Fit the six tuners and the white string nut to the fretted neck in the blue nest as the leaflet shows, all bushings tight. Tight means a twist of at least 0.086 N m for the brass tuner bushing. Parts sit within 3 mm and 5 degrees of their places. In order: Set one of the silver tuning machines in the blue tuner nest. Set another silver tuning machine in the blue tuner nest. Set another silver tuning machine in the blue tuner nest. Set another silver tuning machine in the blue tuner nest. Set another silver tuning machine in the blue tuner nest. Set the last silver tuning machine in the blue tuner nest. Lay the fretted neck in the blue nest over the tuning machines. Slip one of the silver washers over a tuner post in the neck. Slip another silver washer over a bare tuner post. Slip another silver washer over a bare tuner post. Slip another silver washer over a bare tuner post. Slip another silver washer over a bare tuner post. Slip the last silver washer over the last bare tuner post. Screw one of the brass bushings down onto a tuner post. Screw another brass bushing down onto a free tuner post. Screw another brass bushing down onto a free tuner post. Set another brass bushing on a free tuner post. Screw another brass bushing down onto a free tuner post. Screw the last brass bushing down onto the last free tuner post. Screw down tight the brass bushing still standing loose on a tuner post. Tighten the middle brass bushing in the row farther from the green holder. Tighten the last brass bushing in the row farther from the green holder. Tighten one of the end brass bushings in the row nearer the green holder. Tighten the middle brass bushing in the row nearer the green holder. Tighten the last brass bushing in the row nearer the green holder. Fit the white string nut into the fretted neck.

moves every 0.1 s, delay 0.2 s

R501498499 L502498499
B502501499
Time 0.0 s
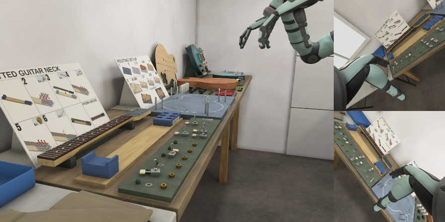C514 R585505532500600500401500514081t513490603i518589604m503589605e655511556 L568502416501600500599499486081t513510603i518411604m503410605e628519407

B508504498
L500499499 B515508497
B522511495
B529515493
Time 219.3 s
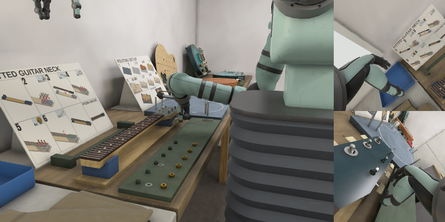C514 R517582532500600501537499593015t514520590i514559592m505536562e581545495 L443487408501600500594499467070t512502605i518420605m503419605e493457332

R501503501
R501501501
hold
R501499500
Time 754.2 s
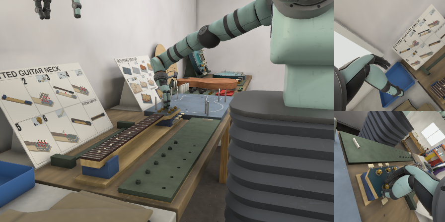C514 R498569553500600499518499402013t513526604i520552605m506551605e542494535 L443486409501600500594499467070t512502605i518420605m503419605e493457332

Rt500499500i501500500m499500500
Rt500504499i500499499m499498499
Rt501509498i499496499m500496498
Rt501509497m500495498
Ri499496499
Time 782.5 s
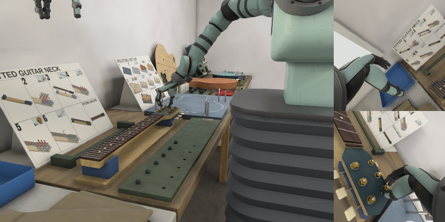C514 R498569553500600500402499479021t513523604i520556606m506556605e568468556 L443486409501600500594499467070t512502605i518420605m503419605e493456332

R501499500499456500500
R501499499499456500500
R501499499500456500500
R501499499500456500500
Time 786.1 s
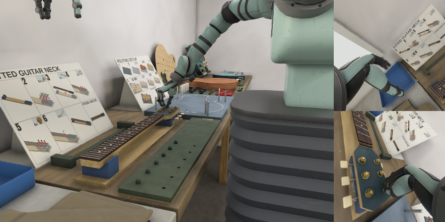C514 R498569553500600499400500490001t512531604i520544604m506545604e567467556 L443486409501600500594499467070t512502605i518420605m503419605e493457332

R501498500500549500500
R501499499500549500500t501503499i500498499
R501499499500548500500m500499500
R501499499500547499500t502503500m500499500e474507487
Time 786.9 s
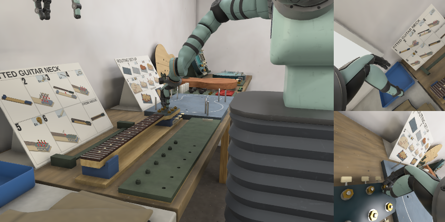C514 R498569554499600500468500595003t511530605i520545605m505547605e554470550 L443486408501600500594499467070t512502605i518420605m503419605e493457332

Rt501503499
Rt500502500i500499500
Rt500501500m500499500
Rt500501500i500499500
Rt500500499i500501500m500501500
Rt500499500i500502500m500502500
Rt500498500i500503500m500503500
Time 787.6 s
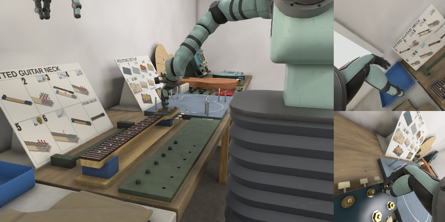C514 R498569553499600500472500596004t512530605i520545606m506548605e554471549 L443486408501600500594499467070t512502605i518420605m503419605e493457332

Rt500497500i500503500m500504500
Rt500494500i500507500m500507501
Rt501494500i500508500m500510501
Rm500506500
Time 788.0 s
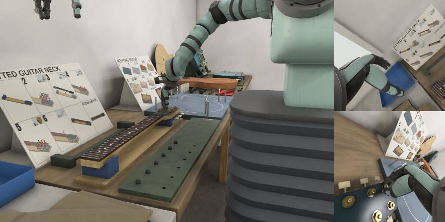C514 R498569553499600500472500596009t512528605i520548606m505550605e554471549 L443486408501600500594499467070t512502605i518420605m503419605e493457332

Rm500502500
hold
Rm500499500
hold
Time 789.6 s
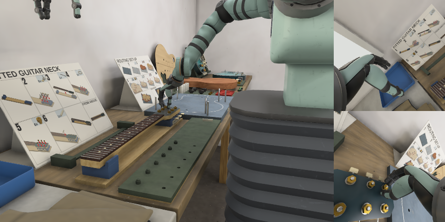C514 R498569553499600500424499565021t513523605i520556606m505556605e563468554 L443486409501600500594499467070t512502605i518420605m503419605e493457332

R501498500499465500500
R501498500500465500500
R501499500500465501500
R501499500499465501500
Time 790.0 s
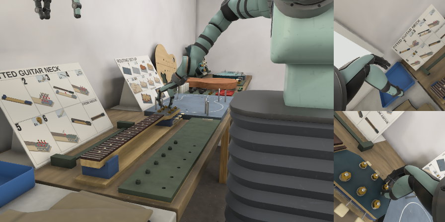C514 R498569553500600500401500516021t513523605i520556606m505556605e567467556 L443486409501600500594499467070t512502605i518420605m503419605e493457332

R501498500499465500500
R500499500500465500500
R500499500500465500500
R501498500500465500500
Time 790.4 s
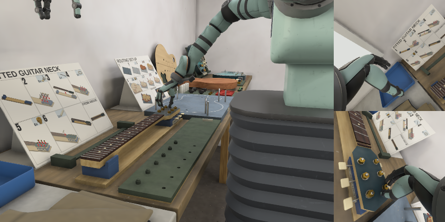C514 R498569553499600500407499463021t513523605i520556606m505556605e566470555 L443486409501600500594499467070t512502605i518420605m503419605e493457332

R501499500500466500500
R500499499500466500500
R500498499500466499500
R501499499500465499500
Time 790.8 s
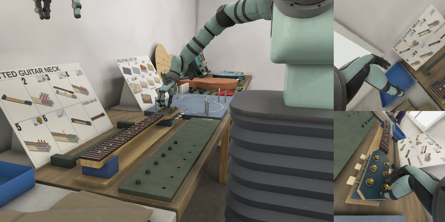C514 R498569553499600500440499420021t513523605i520556606m505556605e559476552 L443486409501600500594499467070t512502605i518420605m503419605e493457332

R501499498500466500500
R500498498500472500500
R500499498500479500500
R501499498500489500500
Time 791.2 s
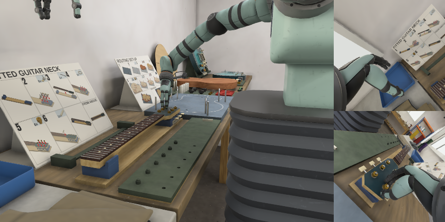C514 R498569553500600499488499401021t513522605i520556606m505556605e548485543 L443486409501600500594499467070t512502605i518420605m503419605e493457332

hold
hold
Rt499504500i500496500m500497500
Rt500506500i500494500m500495500
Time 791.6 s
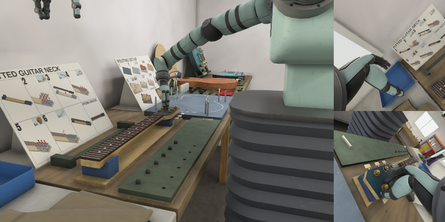C514 R498569553500600499502499400021t513522605i520556606m505556605e546488541 L443486408501600500594499467070t512502605i518420605m503419605e493457332

Ri500494500m500495500
Rt500506500i500494500m500494500
Rt500503499i499497499m500498499
Rt500508497i499495498m500496498
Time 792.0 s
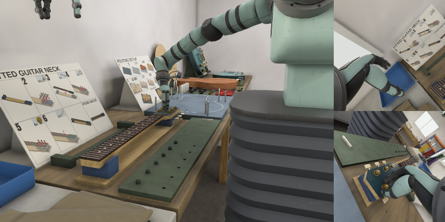C514 R498569553500600499502499400011t513527605i520551606m505552606e546488541 L443486409501600500594499467070t512502605i518420605m503419605e493457332

Rt500502499i499498499m500499499
Rt500505499i500496500m500497500
Rt500507498i499496499m500496499
Rt501508498i499495499
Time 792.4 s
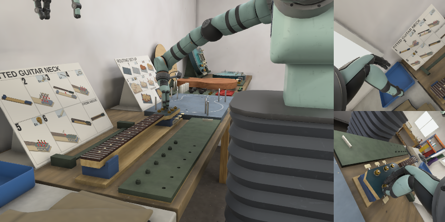C514 R498569553500600499502499400004t513531604i520547605m505549604e546488541 L443486409501600500594499467070t512502605i518420605m503419605e493457332

R502498499t500505499i499497499
Rm500498499
Rt500503499i500498499
R501498499500501500500t500498501i500499500m500501501
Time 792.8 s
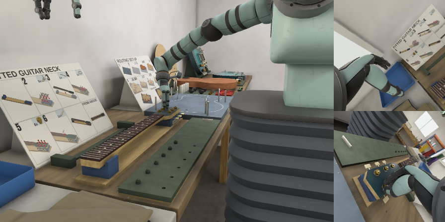C514 R498569553500600499502499400001t513533604i520546605m506547605e546487541 L443486409501600500594499467070t512502605i518420605m503419605e493457332

R502498499500510500500
R502499499500522500500i500499500
R501499499500534500500i500501500m500499500
R501499499500542500500m500499500
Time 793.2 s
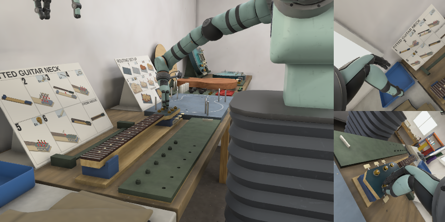C514 R498569553500600499490499400003t513531605i520546606m505548605e550484545 L443486408501600500594499467070t512502605i518420605m503419605e493457332

R501499500500546500500
R501499500499547501500t500502500i499499500
R501499499499547501500i499500500
R501499499500547500500t500502499i500497499
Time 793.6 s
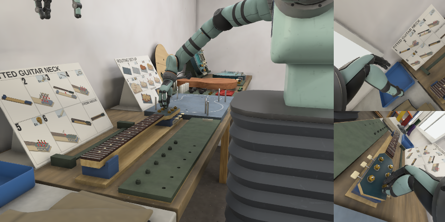C514 R498569553500600500433500426005t513530605i521548606m505547605e563474554 L444486409501600500594499467070t512502605i518420605m503419605e493457332

R501499499500546501500i500496499
R501499499500546501500
R501499499500547500500m500499500
R502499499500546500500
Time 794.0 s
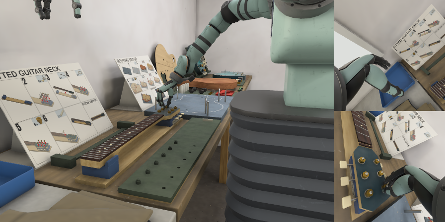C514 R498569553499600499401499488004t511530605i521546605m505548606e567467556 L443486409501600500594499467070t512502605i518420605m503419605e493457332

R502499499500538500500
R502499499501528500500
R501499499501515500500
R501499499m500499499
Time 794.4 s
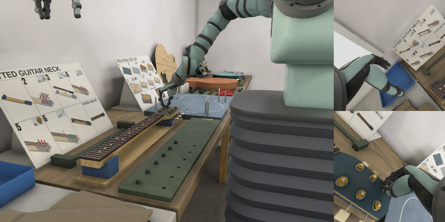C514 R498569553499600499413500548003t511530604i521545605m505547606e564467554 L443486409501600500594499467070t512502605i518420605m503419605e493457332

hold
hold
hold
hold
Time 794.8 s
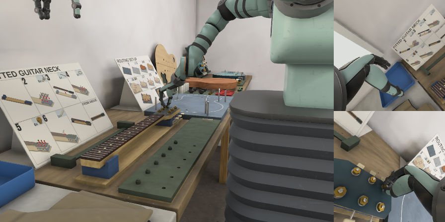C514 R498569553499600500417499556002t512531604i520545605m505547605e563467554 L443486409501600500594499467070t512502605i518420605m503419605e493457332

R500498499
hold
hold
hold
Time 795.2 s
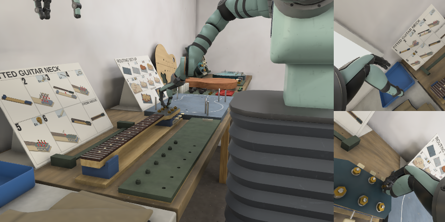C514 R498569553499600500417499555002t512531604i520545605m505547605e563467554 L443486409501600500594499467070t512502605i518420605m503419605e493457332

Rt500501500m500499500
Rt500499500i500501500m500501500
Rt500498500i500502500m500502500
Rt500498500i500503500m500503500
Rt500497500i500503500m500503500
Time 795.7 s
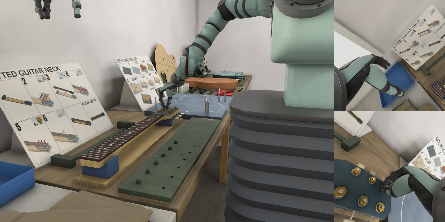C514 R498569553499600500417499555003t512530605i520545605m505548605e563467554 L443486409501600500594499467070t512502605i518420605m503419605e493457332

Rt500494500i500508500m500506500
Rt500494500i500509500m500506500
Rt501495500m500505500
R501498499
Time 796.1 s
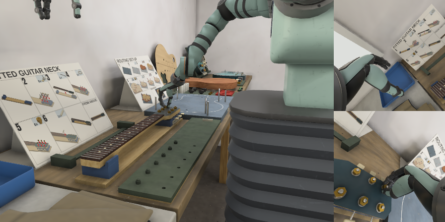C514 R498569553499600500417499555013t512526604i520550605m505552605e563467554 L443486409501600500594499467070t512502605i518420605m503419605e493457332

hold
hold
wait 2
R501498499500498500500
R501497499500496500500i500501500
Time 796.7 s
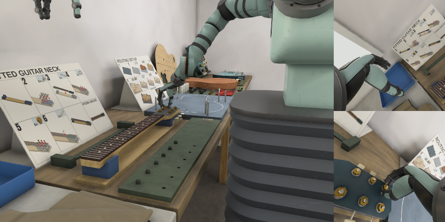C514 R498569553499600500417499555021t513522604i520556605m505556605e563467554 L443486409501600500594499467070t512502605i518420605m503419605e493457332

R501495500500492500500
R501493500500489500500t500499500m500501500
R502492500500487500500
R502491500500485500500i500501500m500501500
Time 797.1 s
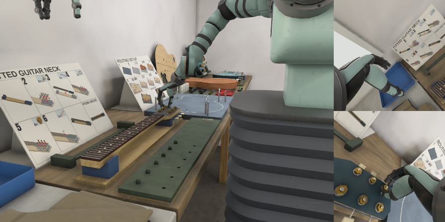C514 R498568553499600500412499547021t513522604i520557605m505556605e565465555 L443486409501600500594499467070t512502605i518420605m503419605e493457332

R501491500500486500500t500499500
R500492500500488500500
R501495500500491500500
R501496499499494500500
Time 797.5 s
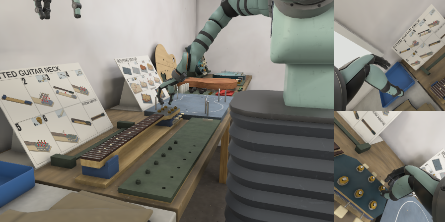C514 R498565553499600500404499528023t513521604i520557605m505557605e567463556 L443486409501600500594499467070t512502605i518420605m503419605e493457332

hold
hold
hold
Rt500499500i499501500
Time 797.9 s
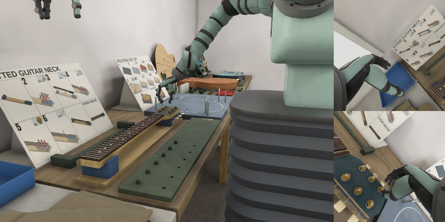C514 R498564553500600499402500521024t513521604i520558605m505557605e568462556 L443486409501600500594499467070t512502605i518420605m503419605e493457332

Rt500493501i499509502m499493495
Rt500481502i497520502m499484481
Rt500475500i496527499m499482468
Rt501475498i496522497m500489466
Rt500484497i496513497m500494479
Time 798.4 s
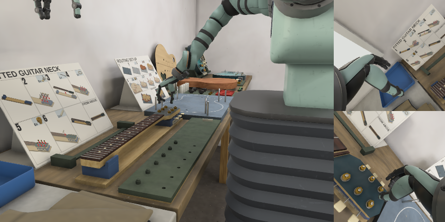C514 R498564553500600499402500521041t512505606i518576607m504542587e568462556 L443486409501600500594499467070t512502605i518420605m503419605e493457332

Ri496505498m501498491
Rm501499494
hold
R501498500501499500500t500501501i499500500
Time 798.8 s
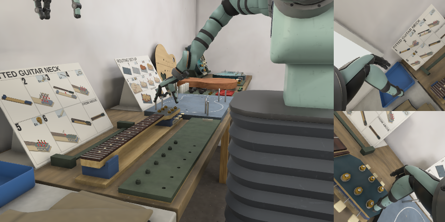C514 R498564553500600499402500521059t513490603i513587605m505537565e568462556 L443486409501600500594499467070t512502605i518420605m503419605e493457332

R501499500501496500500i500501500
R501499500500493500500t500505501i500496500
R500499500500489500500t500506501
R500499499500486500500t500508499i500494498
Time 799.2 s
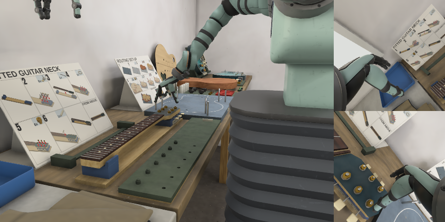C514 R498564553500600500401500515057t513491604i513585605m505537562e568462556 L443486409501600500594499467070t512502605i518420605m503419605e493457332

R501499499500484500500t500510494i500495495
R501499500500483500500t500509492i500491489
R500499500500483501500t500507492i500490488
R500499500500483501500i501490491
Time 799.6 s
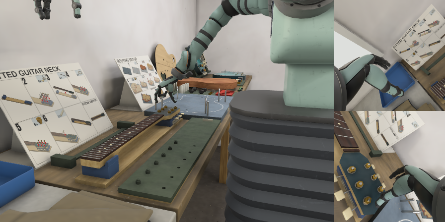C514 R498564553500600500400500491036t511507603i513575600m505537562e567462556 L443486409501600500594499467070t512502605i518420605m503419605e493457332

R500499500500483500500i501491496
R500500499500484500500i501490499
R500500499500485500500t500497489
R500500500500487500500t500505493
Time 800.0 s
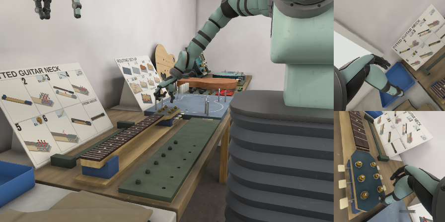C514 R497565553499600500406499465029t513508598i514563592m505537562e566465556 L443486409501600500594499467070t512502605i518420605m503419605e493457332

R501501500500491500500t501510495i501495500
R501502499499495500500t501511497i501495500
R501502499t501509499
R501502499500499500500t501509500
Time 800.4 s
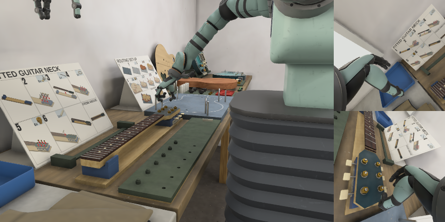C514 R497566553500600499412499452018t514516591i515556592m505537562e565467555 L443486409501600500594499467070t512502605i518420605m503419605e493457332

R501501499t500502501
Rt499499499i500496499m500500499
Rt500500499i500499500m500500501
Rt501504499
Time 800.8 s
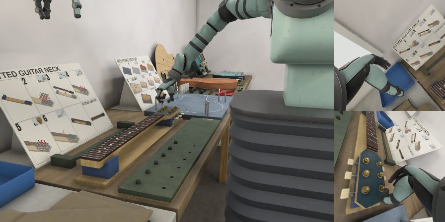C514 R497567553500600499413499451011t514521591i515552591m506537562e565468555 L443486409501600500594499467070t512502605i518420605m503419605e493457332

Rt501504500m500500501
Rt500501500i500499500
R501499499t500501500i500501500
R501501499t500501500
R501502499t500501500i500499500
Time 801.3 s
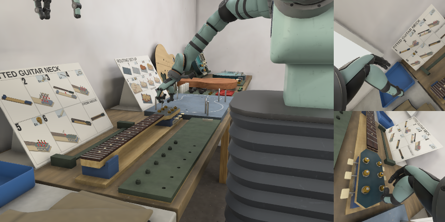C514 R497567553500600499413499451008t515524590i515552591m506537563e565468555 L443486409501600500594499467070t512502605i518420605m503419605e493457332

R500504500t500502499i500497499m500500499
R500505500t500501500i500499500
R501505499i500501500
R501504499
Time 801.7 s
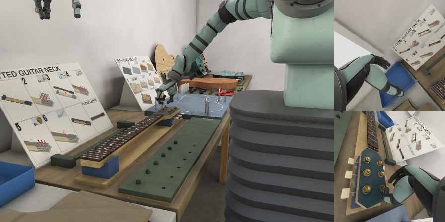C514 R497569553500600499413499451006t515526590i515551591m506537562e564470555 L443486409501600500594499467070t512502605i518420605m503419605e493457332

R501503499m500500501
R501502499
hold
hold
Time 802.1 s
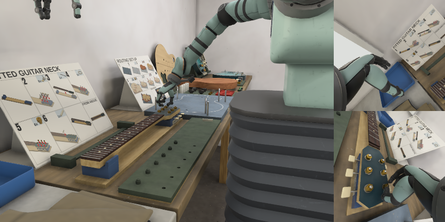C514 R497571553500600499413499451006t515526590i515553591m506537562e564472554 L443486409501600500594499467070t512502605i518420605m503419605e493457332

hold
Rt500499500i500496500
R501499500
Ri500496500
Ri501495500
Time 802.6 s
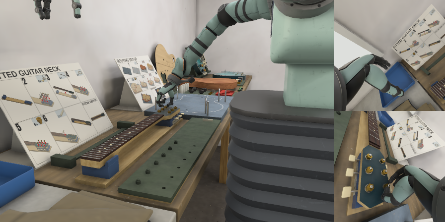C514 R497571553500600499413499451006t515525590i515550591m506537563e564472554 L443486409501600500594499467070t512502605i518420605m503419605e493457332

hold
Ri500500499
Rt501506498i501496497m500500498
Rt501512495i502491494m500500497
Rt501514493i502488493
Rm500500497
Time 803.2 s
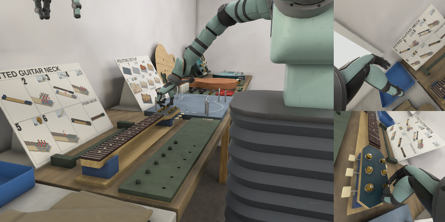C514 R497571553500600499413499451004t515526590i516548591m506537562e564472554 L443486409501600500594499467070t512502605i518420605m503419605e493457332

Rt502515493i500487492m500500497
Ri501486492
Rt503515492m500500497
Ri502486491
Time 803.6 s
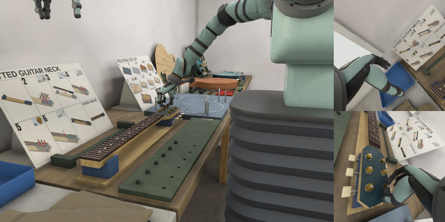C514 R497571553500600499413499451003t514527590i517548591m506537558e564472555 L443486409501600500594499467070t512502605i518420605m503419605e493457332

hold
R500500500500503500500m500500498
R501500500500507500500
R501500500500510500500
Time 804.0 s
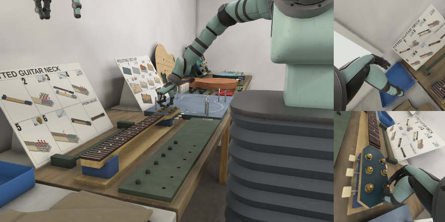C514 R497571553500600499413499452003t515526590i516548592m506537556e564472555 L443486409501600500594499467070t512502605i518420605m503419605e493457332

R501500500500513500500m500501498
R501500500500516500500
R501500500500517500500
R501500500500516500500
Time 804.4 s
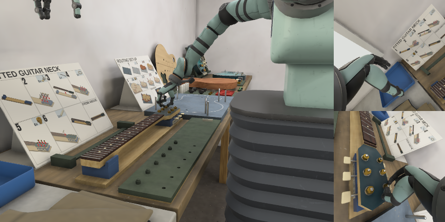C514 R497571553500600499404500470004t515526590i516548592m506538553e566471555 L443486408501600500594499467070t512502605i518420605m503419605e493457332

R501499499500516500500
R501499499500515500500
R501499499500512500500
R501499499500508501500
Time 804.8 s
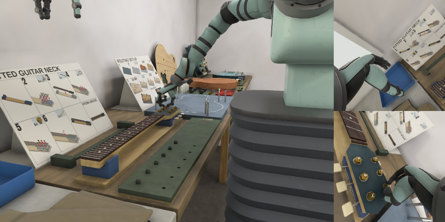C514 R497571553500600499400500491004t515526590i516548592m506538553e567470556 L443486409501600500594499467070t512502605i518420605m503419605e493457332

hold
R501499499500501500500
hold
hold
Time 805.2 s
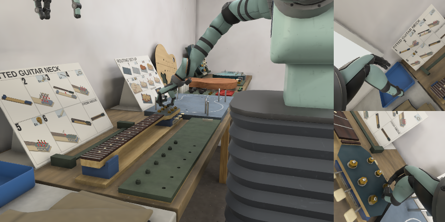C514 R497571553499600499400499501004t515527590i516548592m506538553e568470556 L443486409501600500594499467070t512502605i518420605m503419605e493457332

R501499499500504500500
R501499499500508500500
R501499499500511500500
R501500499500514500500
